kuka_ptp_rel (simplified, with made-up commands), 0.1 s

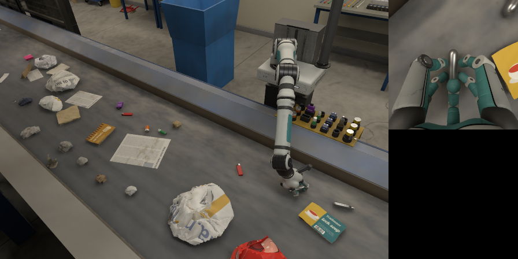R joints -28 77 52 26 64 16, 591 389 22, -33 27 -91, 94 0 -34, 31, tips 0 -31 147, 29 -10 147, 11 15 149, 13 -17 93, -17 -6 148. Torso joints 796. Base. Camera 1485 621 1189, -53 -52 -66, -64 76 -8

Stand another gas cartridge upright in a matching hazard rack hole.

PTP_REL {A1 -0.03, A2 0.33, A3 -0.33, A4 0.01, A5 -0.01, A6 0.03}
GRIP(29.4)
